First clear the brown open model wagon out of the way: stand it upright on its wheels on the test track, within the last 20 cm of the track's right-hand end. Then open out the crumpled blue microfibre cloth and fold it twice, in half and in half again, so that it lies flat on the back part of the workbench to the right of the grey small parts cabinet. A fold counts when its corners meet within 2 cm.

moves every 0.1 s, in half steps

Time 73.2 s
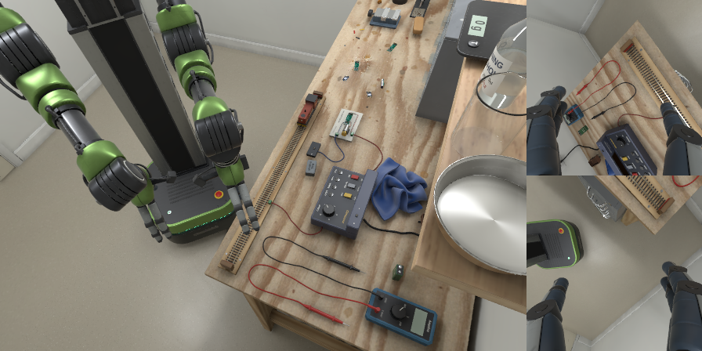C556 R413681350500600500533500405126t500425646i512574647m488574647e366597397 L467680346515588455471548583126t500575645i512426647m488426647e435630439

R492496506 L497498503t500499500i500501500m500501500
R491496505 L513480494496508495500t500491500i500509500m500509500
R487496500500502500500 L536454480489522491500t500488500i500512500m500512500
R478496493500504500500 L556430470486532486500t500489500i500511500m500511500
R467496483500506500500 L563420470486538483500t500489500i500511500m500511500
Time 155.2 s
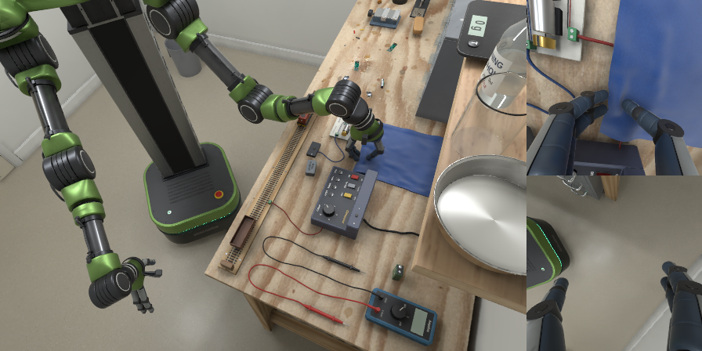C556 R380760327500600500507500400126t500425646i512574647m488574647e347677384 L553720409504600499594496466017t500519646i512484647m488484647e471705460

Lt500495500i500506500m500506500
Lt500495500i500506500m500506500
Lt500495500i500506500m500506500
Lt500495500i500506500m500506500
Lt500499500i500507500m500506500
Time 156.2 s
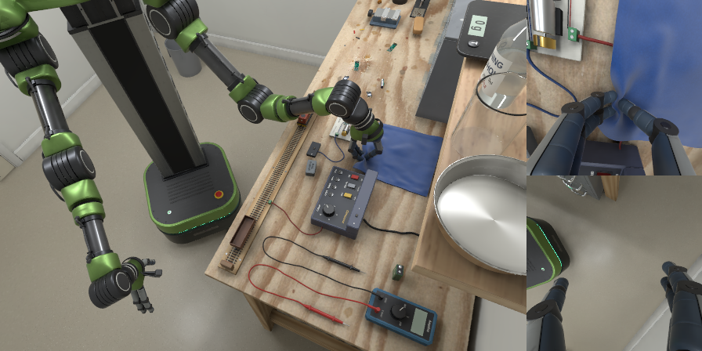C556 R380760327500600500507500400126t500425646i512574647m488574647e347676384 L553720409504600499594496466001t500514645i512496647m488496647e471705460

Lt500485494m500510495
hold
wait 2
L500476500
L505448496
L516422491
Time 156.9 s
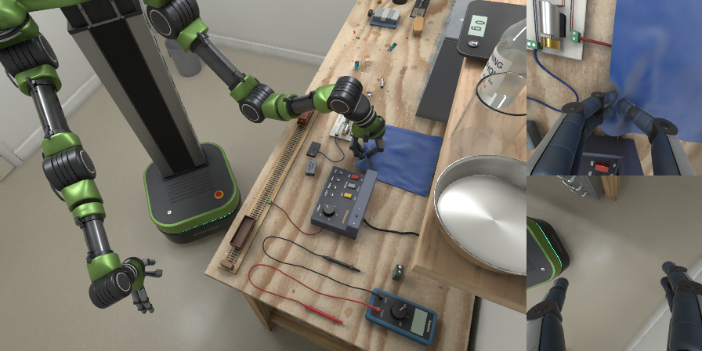C556 R380760327500600500507500400126t500425646i512574647m488574647e347677384 L554715408503600499594496466000t500513645i512496647m488496647e473703459

L527414485500502500500
L543422477
L559434468500504500500
L574454461
L583472458499504498500
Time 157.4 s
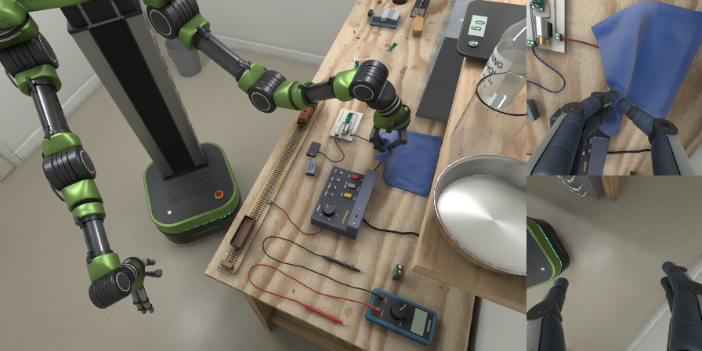C556 R380760327500600500507500400126t500425646i512574647m488574647e347677384 L567701401503600499593497465000t500513645i512496647m488496647e483686453

L586492456497504497500
L584506457496504493500
L573526462492504488500
L561544469490504482500
L546558477490502482500
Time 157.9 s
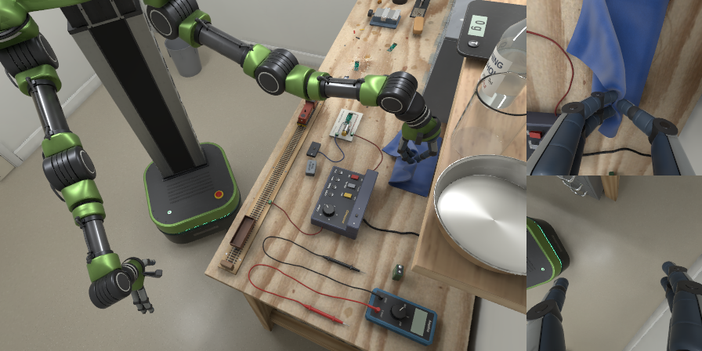C556 R380760327500600500507500400126t500425646i512574647m488574647e347677384 L584706392509600496592490462000t500513645i512496646m488496647e491665449

L534560484490502482500
L516542491
L504522499
L498504501497500497500
hold
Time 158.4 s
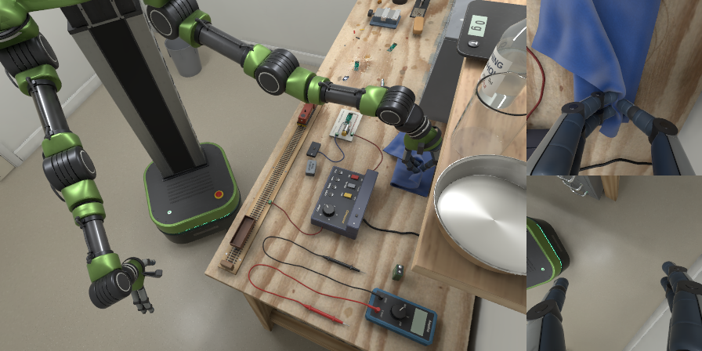C556 R380760327500600500507500400126t500425646i512574647m488574647e347677384 L588713390515599492591483462000t500513645i512496646m488496647e491665449

hold
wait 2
Lt500492496i500503497m500503497
Lt500502499i500492500m500492500
Lt500509500i500484500m500484500
Lt500511501i500484501m500484501
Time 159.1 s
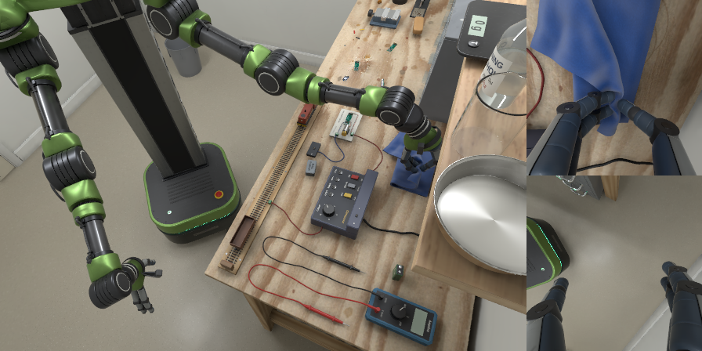C556 R380760327500600500507500400126t500425646i512574647m488574647e347677384 L588713390515598492591483462008t500515645i512490646m488490646e491665449

Lm500488500
Lt500503500i500495500m500495500
hold
hold
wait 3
L493496504
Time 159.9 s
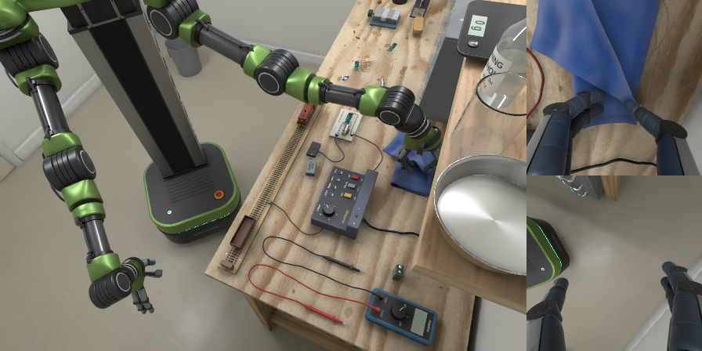C556 R380760327500600500507500400126t500425646i512574647m488574647e347677384 L588713390515598492591483462026t500522645i512479646m488479647e491665449

hold
hold
hold
L494468505
L493442511500498500500t500502500i500498500m500498500
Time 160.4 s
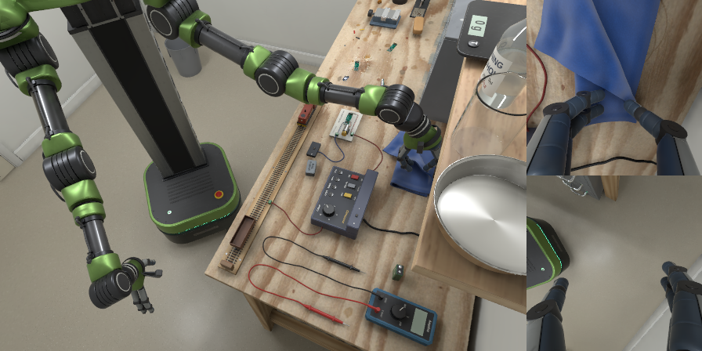C556 R380760327500600500507500400126t500425646i512574647m488574647e347677384 L588710390515598492591483462026t500522645i512479646m488479647e491666450

L486436530501488504500
L476452549503476510500
L467476570506468513500
L462494582506464513500
L460512589507464515500
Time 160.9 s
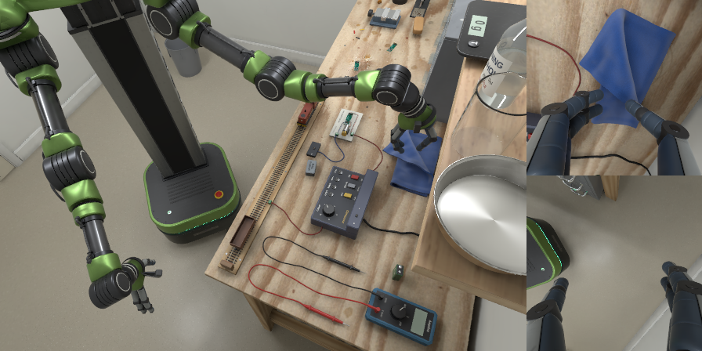C556 R380760327500600500507500400126t500425646i512574647m488574647e347677384 L582704403509600497598491481030t500524645i512477646m488477647e490673452

L460522586506466513500
L468522564505478509500
L476518539
L486508517
L494504508501498502500
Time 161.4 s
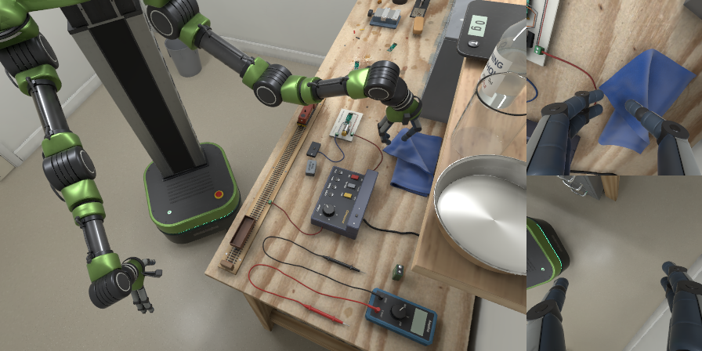C556 R380760327500600500507500400126t500425646i512574647m488574647e347677384 L577708414504600500600496493030t500524645i512477646m488477647e487684457

hold
hold
hold
L496496501
hold
L496500501500492500500t500499500i500501500m500501500
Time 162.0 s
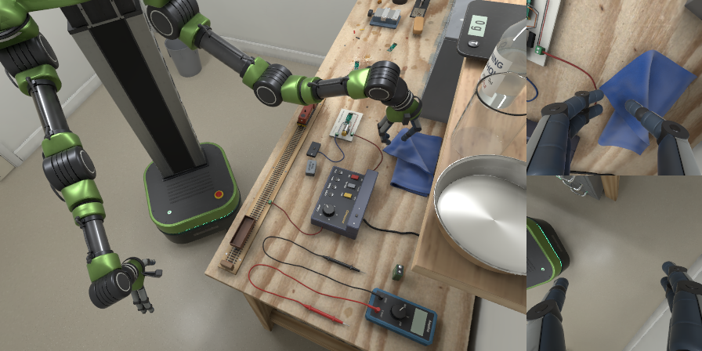C556 R380760327500600500507500400126t500425646i512574647m488574647e347677384 L577708414504600500600496494030t500524645i512477646m488477647e487683457

L497504500500480500500t500495499i500504499m500505499
L497508500500468500500t500498500i500501500m500502500
L496510498500460500500t500494499i500505499m500505499
L496512498500458500500t500502501i500499501m500499501
L496510498502458499500t500502501
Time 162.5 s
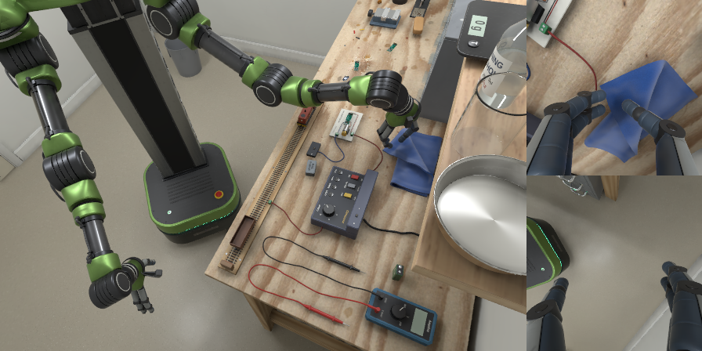C556 R380760327500600500507500400126t500425646i512574647m488574647e347677384 L576711414503600501598497520023t500520645i512480646m488480646e487681454

L497510500500460497500
L497510500500460500500i500499500m500499500
L497512500500460500500
L496510498500458500500
L494516500500464500500
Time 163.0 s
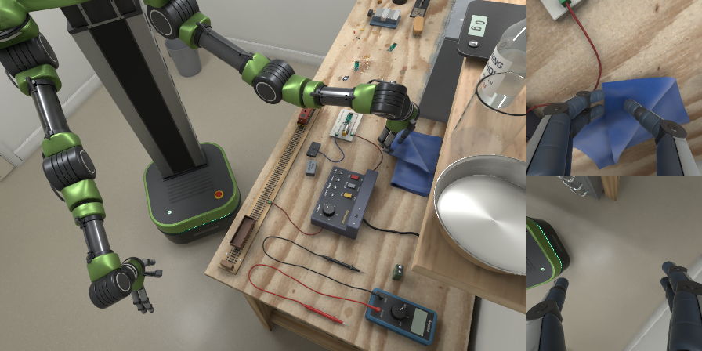C556 R380760327500600500507500400126t500425646i512574647m488574647e347677384 L576714413503600502586497550027t500522646i512478647m488479647e488675451

L496522501500472500500
L497530503500484500500
L497528503
L496520501
L496510501
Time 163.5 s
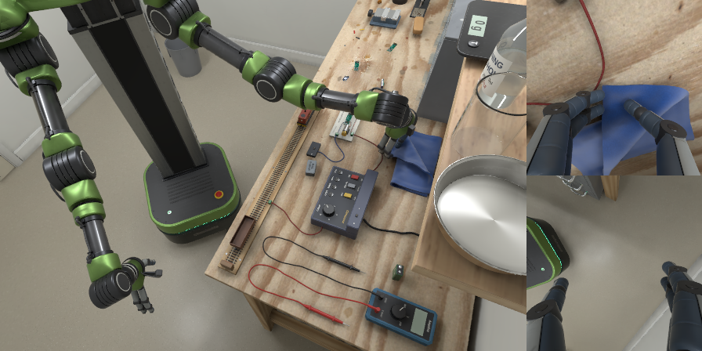C556 R380760327500600500507500400126t500425646i512574647m488574647e347677384 L577720413503600502581497559027t500522646i512479647m488479647e489672450

hold
hold
Lt500495500i500504500m500505500
Li500505500
Lt500494500m500505500
Lt500494500i500505500m500506500
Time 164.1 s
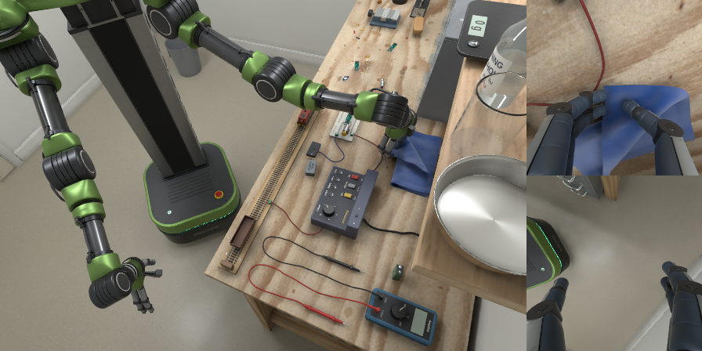C556 R380760327500600500507500400126t500425646i512574647m488574647e347677384 L577720413503600502581496559019t500519646i512482646m488483647e489672450

Lt500494500i500505500m500505500
L495500504500500500500t500494500i500505500m500506500
Lt500494500i500505500m500506500
Lt500494500i500505500m500506500
L496500501t500494500i500505500m500506500
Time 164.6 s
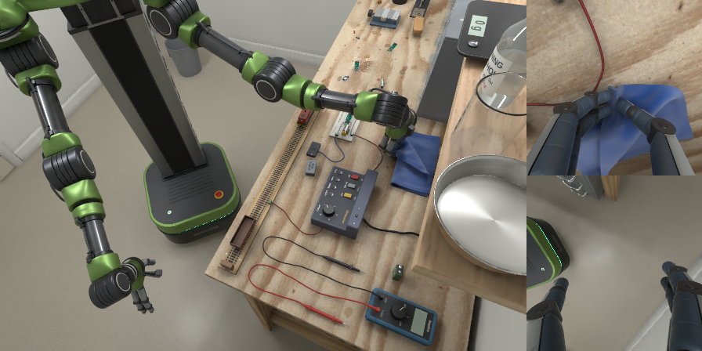C556 R380760327500600500507500400126t500425646i512574647m488574647e347677384 L577720413503600502581496559004t500511646i512489647m488490647e489672450

Lt500494499i500505500m500507499
Lt500498499i500506500m500507499
Li500506499m500508498
Li500507499
Li500507499m500504498
Lt500495498i500504498m500505497
Lt500489496i500507496m500509496
Lt500485493i500511494m500513494
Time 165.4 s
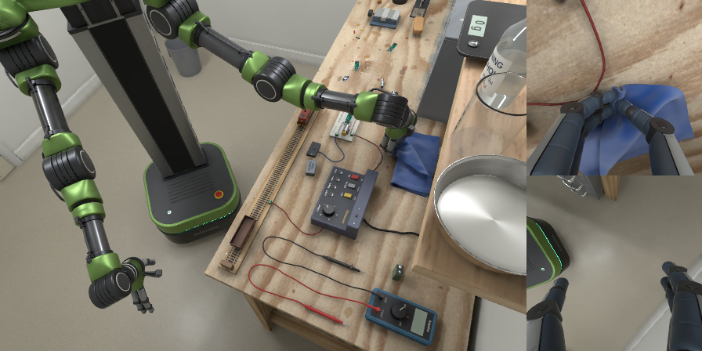C556 R380760327500600500507500400126t500425646i512574647m488574647e347677384 L577720413503600502581496559000t500509646i512494647m488494647e489672450

Lt500485493
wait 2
L502474506502510499500
L509446508503522495500
L522430510503532492500
L529432512505538490500
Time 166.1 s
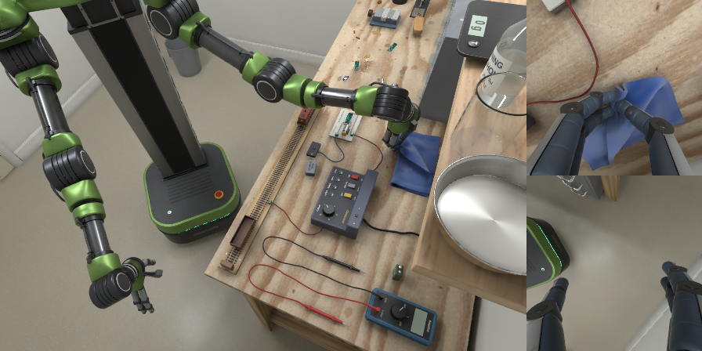C556 R380760327500600500507500400126t500425646i512574647m488574647e347677384 L579713414506600503587493549000t500509646i512494647m488495647e489673451

L537442513505540490500
L543454513505542490500
L548466517505542490500
L554478520505542490500
L557490520505542490500
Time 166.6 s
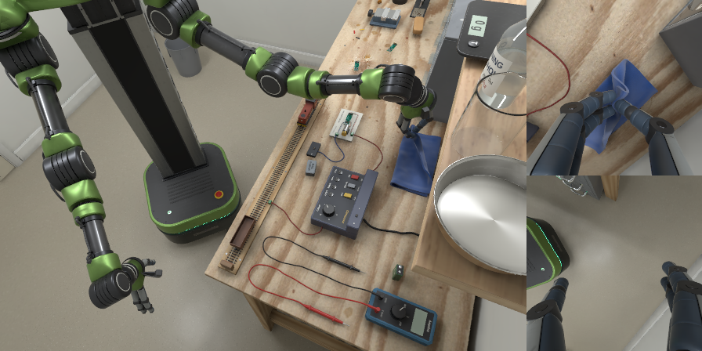C556 R380760327500600500507500400126t500425646i512574647m488574647e347677384 L590704417514599505597486519000t500509645i512494647m488495647e492671454

L557500520504540489500
L555512519504540489500
L550526518505538490500
L543542516503536492500
L534550513503532492500
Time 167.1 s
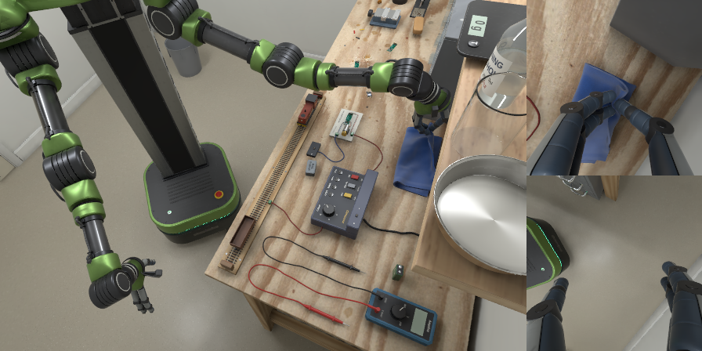C556 R380760327500600500507500400126t500425646i512574647m488574647e347677384 L602708421521598504597479487000t500509645i512494647m488496647e496667459

L521538509500522494500
L507518505
hold
hold
hold
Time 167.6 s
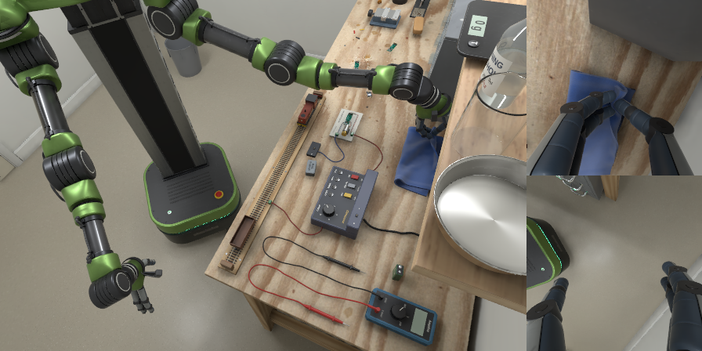C556 R380760327500600500507500400126t500425646i512574647m488574647e347677384 L606713421524597502595477478000t500509645i512494647m488496647e497667461

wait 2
Lt500490495i500508496m500508496
Lt500501498i500497498m500496498
Lt500511500i500487500m500485500
Lt500514501i500484500m500483500
Lt500514501i500485500m500484500
